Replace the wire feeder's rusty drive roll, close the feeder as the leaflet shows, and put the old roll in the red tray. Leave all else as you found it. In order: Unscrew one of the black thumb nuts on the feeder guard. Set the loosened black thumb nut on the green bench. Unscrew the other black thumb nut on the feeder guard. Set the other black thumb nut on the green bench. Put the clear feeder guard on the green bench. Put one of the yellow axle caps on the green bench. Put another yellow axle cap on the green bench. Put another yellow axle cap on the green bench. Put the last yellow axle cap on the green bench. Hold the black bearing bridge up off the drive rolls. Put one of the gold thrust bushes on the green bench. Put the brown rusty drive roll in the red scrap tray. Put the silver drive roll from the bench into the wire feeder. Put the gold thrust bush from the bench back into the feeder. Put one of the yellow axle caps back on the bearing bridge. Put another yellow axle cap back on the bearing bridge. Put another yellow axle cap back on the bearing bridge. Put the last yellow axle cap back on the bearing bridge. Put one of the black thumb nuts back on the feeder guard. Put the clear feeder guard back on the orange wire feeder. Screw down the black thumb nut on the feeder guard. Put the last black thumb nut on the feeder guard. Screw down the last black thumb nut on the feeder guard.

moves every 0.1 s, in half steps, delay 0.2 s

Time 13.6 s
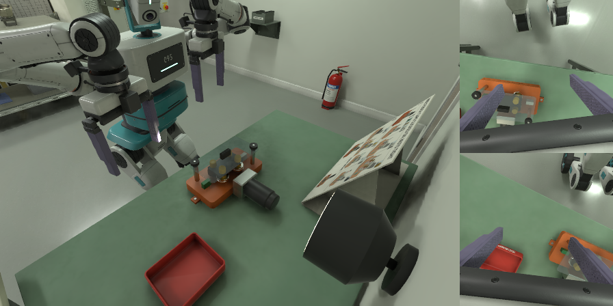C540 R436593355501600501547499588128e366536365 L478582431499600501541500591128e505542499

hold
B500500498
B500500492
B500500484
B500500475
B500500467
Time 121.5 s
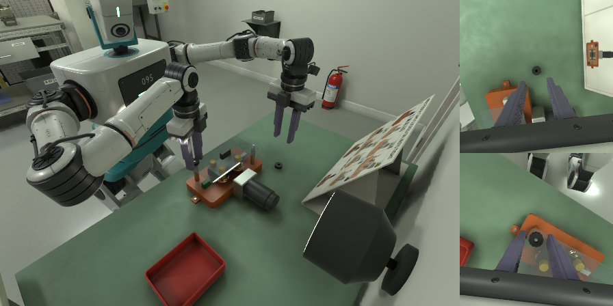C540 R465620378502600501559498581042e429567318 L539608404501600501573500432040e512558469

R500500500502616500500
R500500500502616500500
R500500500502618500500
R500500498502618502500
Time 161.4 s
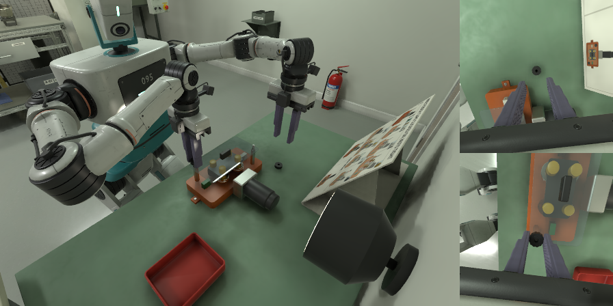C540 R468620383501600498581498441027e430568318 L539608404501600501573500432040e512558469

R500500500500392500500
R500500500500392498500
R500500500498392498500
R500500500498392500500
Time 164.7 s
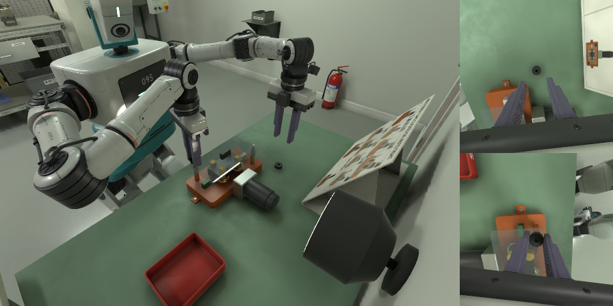C540 R469618375501600502445498583027e430570318 L539607404501600501573500432040e512558469

hold
hold
hold
hold
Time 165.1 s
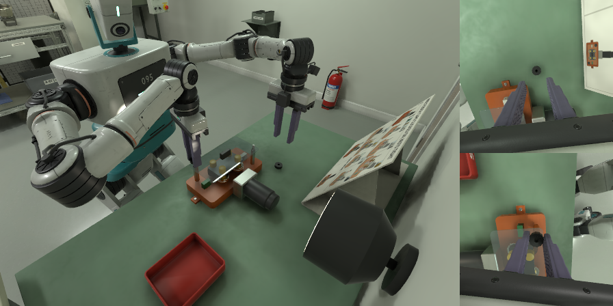C540 R469619375501600503445498583027e430569318 L539608404501600501573500432040e512558469

hold
R500490500500500500490 L500500500500500500492
R498478500e498472502
R498464498e491458498
R496456493500502500500e489460498
R493468487500510500500e482466493 L496498499
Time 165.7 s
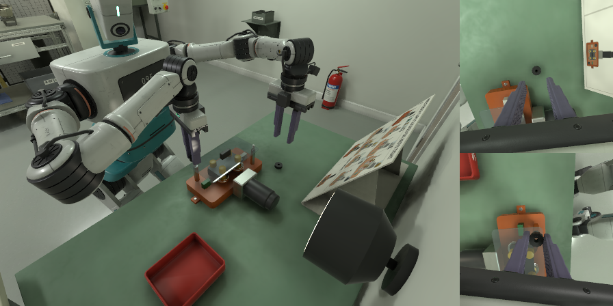C540 R469614375501600502445498583027e429564318 L539608404501600501573500432032e512558469

R490486480500520502500e473468489 L491498498
R487496474500528502500e468480484 L489496496
R484500472500532500500 L485496495
R482504471500534500500 L476494494
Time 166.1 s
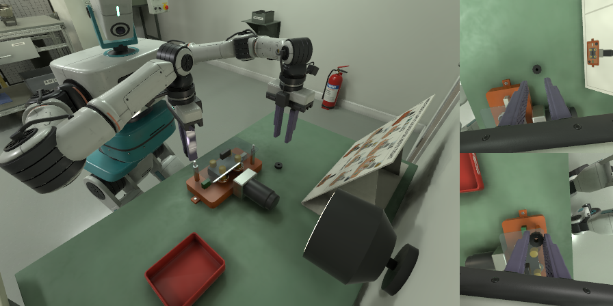C540 R466609371500600502457498590026e424557315 L538607403501600501573500432032e512558469

R481506467500534500500 L472492493
R481506465498534502500 L470492492
R481504465498534502500 L465492489
R481504465500534500500 L465490489
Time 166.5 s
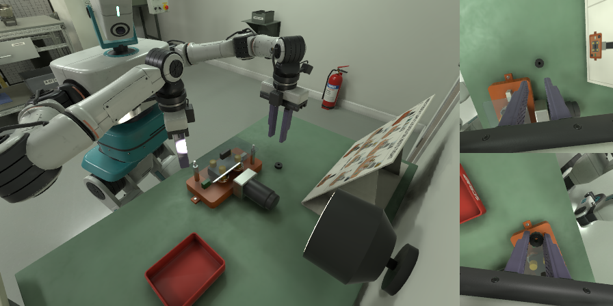C540 R461610364501600502482498598026e416558311 L532606402501600501573500432032e511557470

R481504465500534500500 L465490489
R481504465498532502500 L466492490500498500500
R481506467498532502500 L466494492
R481504467500534500500 L466494492
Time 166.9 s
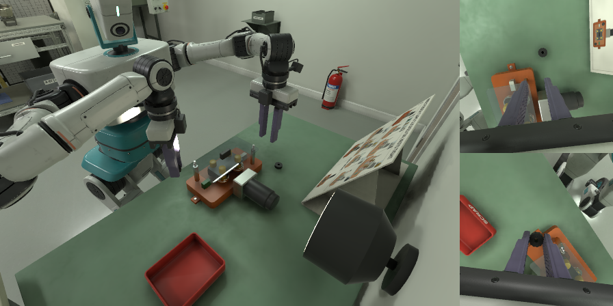C540 R456611357501600502508498600026e408560308 L524604399502600501573500432032e511556469

R481504465500534500500 L466496490
R483502467498534500500e461500489 L464498491
R484502469498534500500e462498491 L464500491
R482504471500532500500 L464502491498498502500
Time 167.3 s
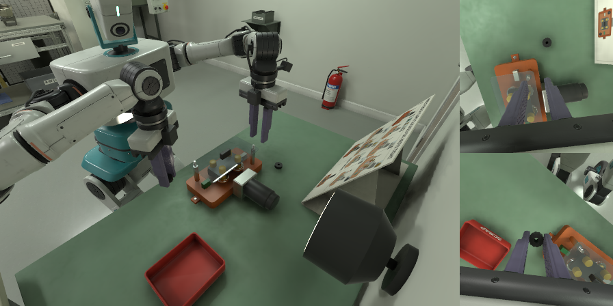C540 R451612350501600501534499594026e399561305 L516603397502600501574500432032e511555468

R482508471500532502500 L464504491
R487510474498534502500 L464504491
R489512476498534500500 L464504491
R487522476500528500500 L464506493
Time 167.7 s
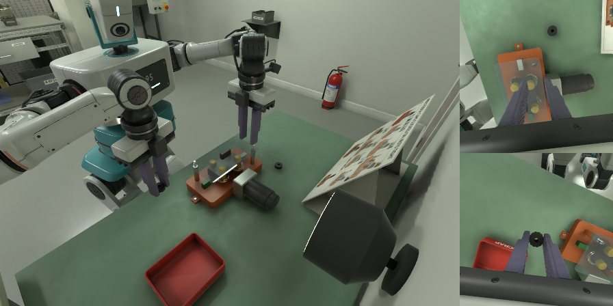C540 R447614345501600501557499582026e392562304 L508603395501600501574500433032e510555467

R485538474500522500500 L464506493
R488564480500512500500 L464508491502498500500
R492584489 L464508491
R497584496 L468506492
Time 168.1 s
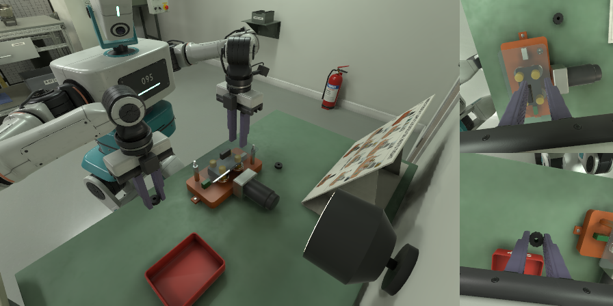C540 R444623341501600500570499571026e385566303 L500605393501600501575500434032e509555464

R500572502 L474504493
R500554502 L481504496
R500540500 L485504497
R502526500 L491502498
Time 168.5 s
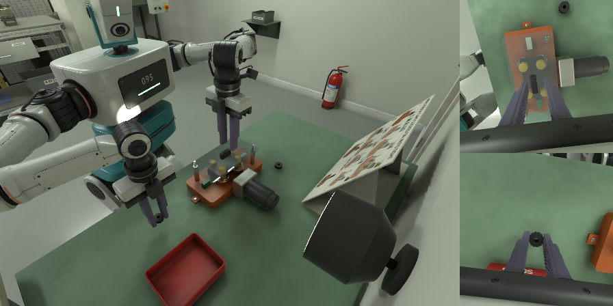C540 R444639340501600500570499571026e384572303 L494606392501600501575500434032e509555462

R500514498 L496500499
hold
R500500500
hold
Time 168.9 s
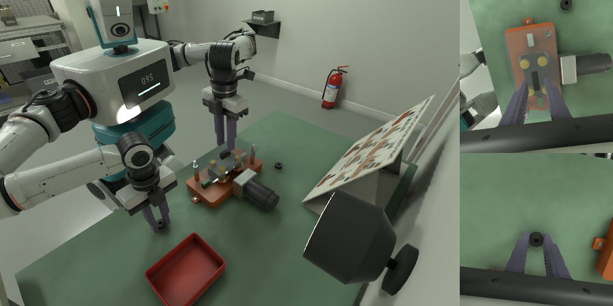C540 R444643340501600500570499571026e383573303 L493606392501600501575500434032e508555461

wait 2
R500502500
hold
R500502500
R500502500
R500504500
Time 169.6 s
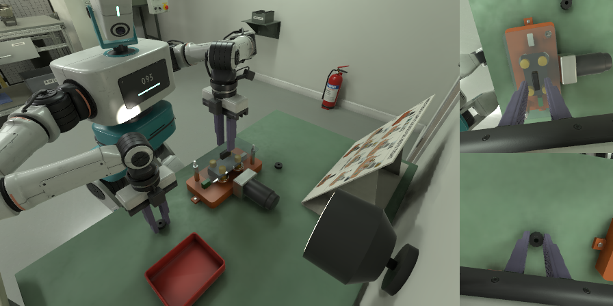C540 R444643340501600500570499571026e383573303 L493606392501600501575500434032e508555461

hold
R500502500
R500502500
R500502500
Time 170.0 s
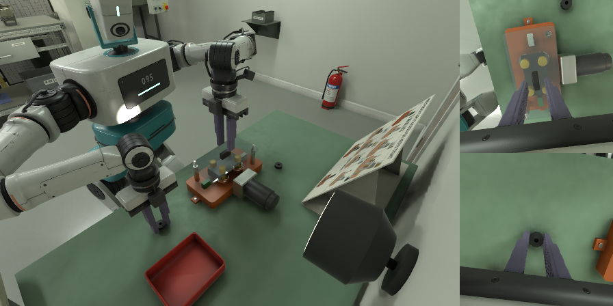C540 R444644340501600500570499571026e384574303 L493606392501600501575500434032e508555461

R500502500
R500502500
R500502500
R500502500
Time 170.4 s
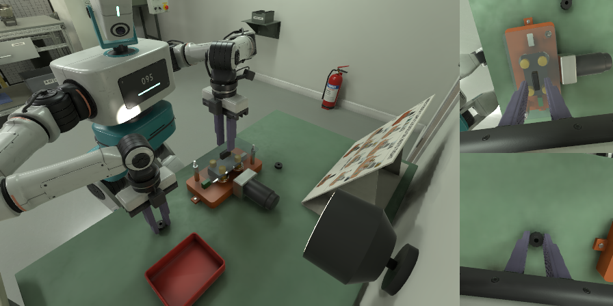C540 R444644340501600500570499571026e384574303 L493606392501600501575500434032e508555461

R500502500
R500502500
R500502500
R500504498
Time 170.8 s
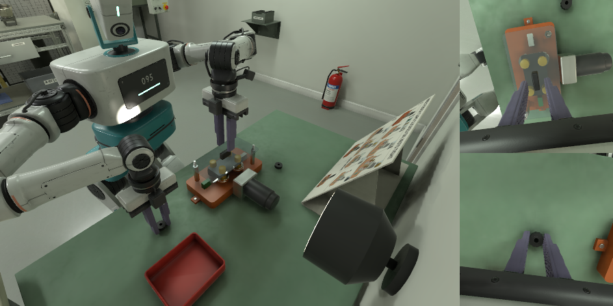C540 R444645340501600500570499571026e384574303 L493606392501600501575500434032e508555461

hold
R500500500
hold
hold
hold
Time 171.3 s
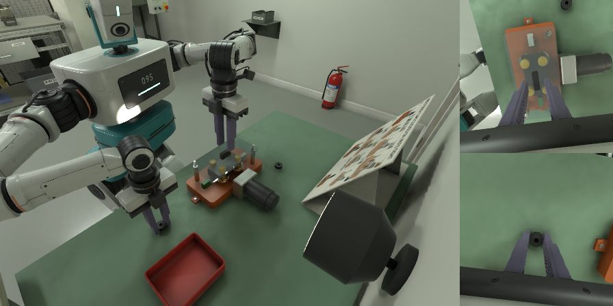C540 R444645340501600500570499571026e384574303 L493606392501600501575500434032e508555461

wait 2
R500500500500500500515 L500504500
R500500500500500500514 L500508500
L500512500
L500518500
L500524500
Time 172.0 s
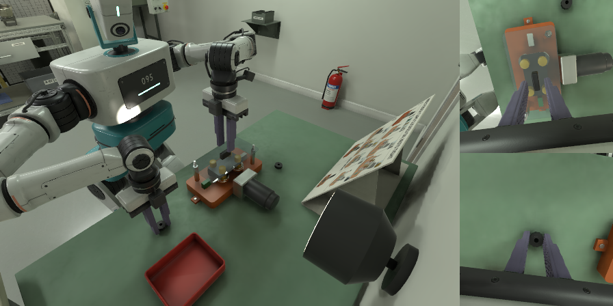C540 R444645340501600500570499571026e384574303 L493607392501600501575500434032e509556461

L500528502
R500492500 L498526502
R500484500 L498520500500498500500
R500474498 L500512500
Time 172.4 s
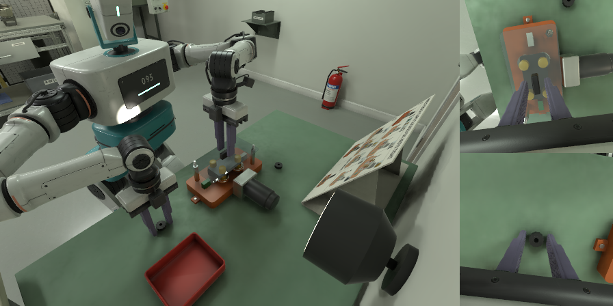C540 R444645340501600500570499571040e384574303 L493613392501600501575500434032e509559462

R500464498 L500508500
R500450500
R500440500
R500432502
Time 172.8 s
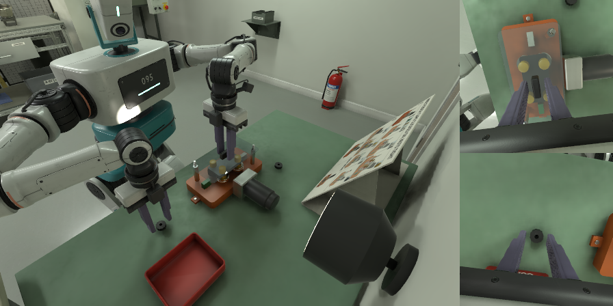C540 R444638340501600500570499571040e383571303 L492615392501600501575500434032e510560462

R503430506
R504436509
R507444513
R506456511
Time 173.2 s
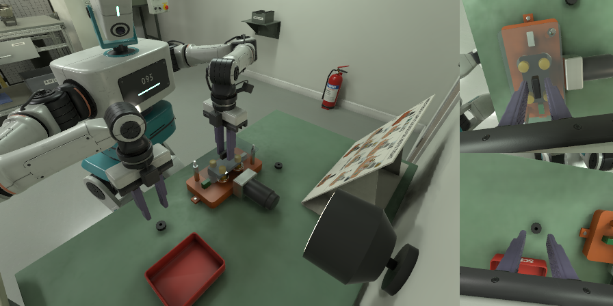C540 R444622341501600500570499571040e386567303 L492615392501600501575500434032e510560462

R506468509
R503482506e509486502
R501490504
R500496502
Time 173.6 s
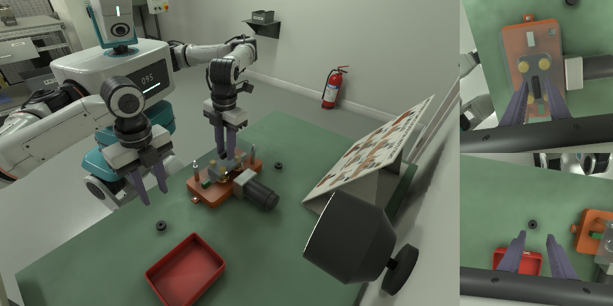C540 R445614343501600500570499571040e390563303 L492615392501600501575500434032e510560462

hold
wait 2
L500500500500500500493
hold
hold
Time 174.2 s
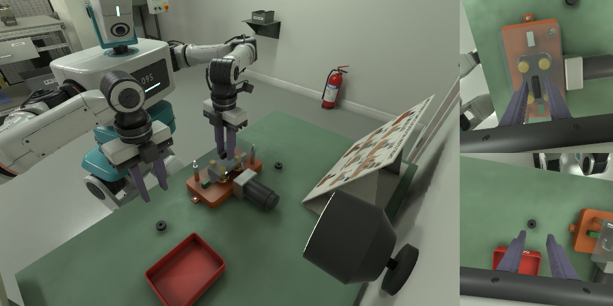C540 R446613343501600500570499571040e390563303 L492615392501600501575500434032e510560462

L500500500500500500493
hold
L500500500500500500493
hold
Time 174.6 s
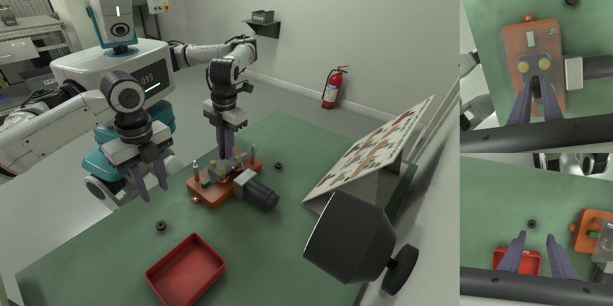C540 R446613343501600500570499571040e390563303 L492615392501600501575500434018e510560462

L500500500500500500495
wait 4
L498498498
L498494498
L500488500
L502488500
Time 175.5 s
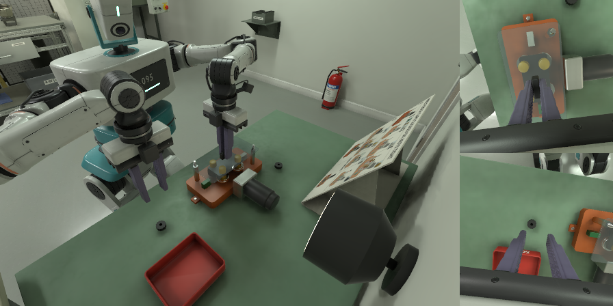C540 R446613343501600500570499571040e390563303 L492615392501600502575500434013e509560462

L502488500
L500486500
L500486500
L500488500
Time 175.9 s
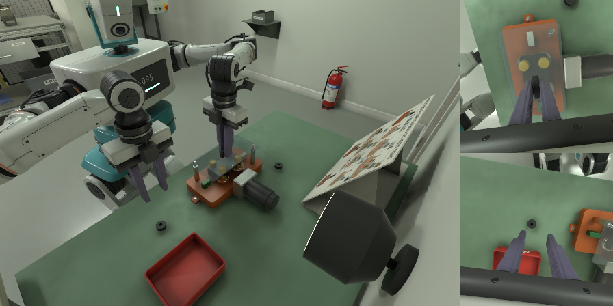C540 R446613343501600500570499571040e390563303 L492613392501600501575500434013e509558462

L500488500
L498488500
L498490500
hold
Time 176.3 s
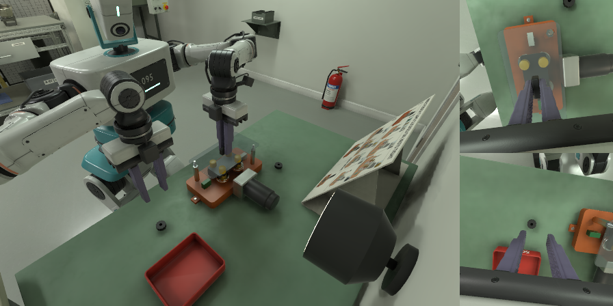C540 R446613343501600500570499571040e390563303 L492610392501600501575500434013e509557461

hold
hold
R500500500500500500496 L500492500
L502484500
L505476503e497480507
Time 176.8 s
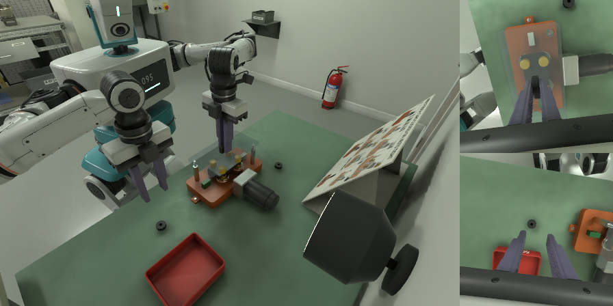C540 R446613343501600500570499571040e390563303 L492609392501600501575500434013e509556461

L510472510e497468515
L523478526e504476532
L539490541e511490547
L552500555e517506558
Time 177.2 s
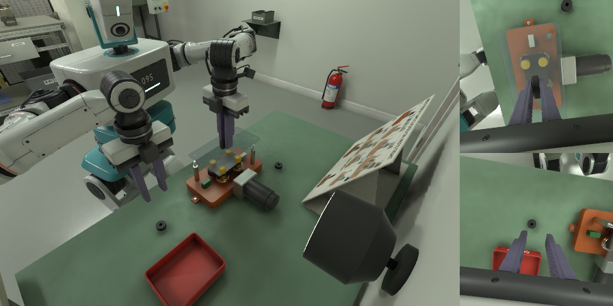C540 R445613343501600500570499571036e390563303 L494604393501600501575500434013e509551465

L559504562e517510568
L564504567e515514568
L568504568e511514567
R505498503 L569504570e507510566
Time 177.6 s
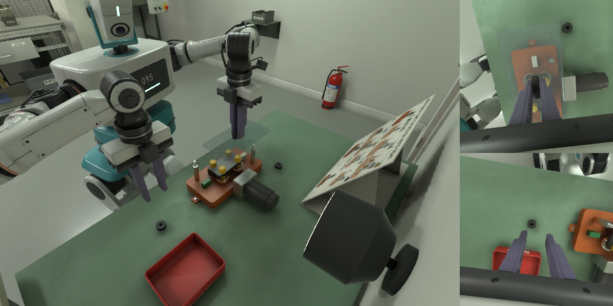C540 R446613343501600500570499571036e390563303 L506604406501600501575500434013e512553479

R510498508 L565502571
R520498517 L565502571
R527500523 L567504570
R534500530 L568504568
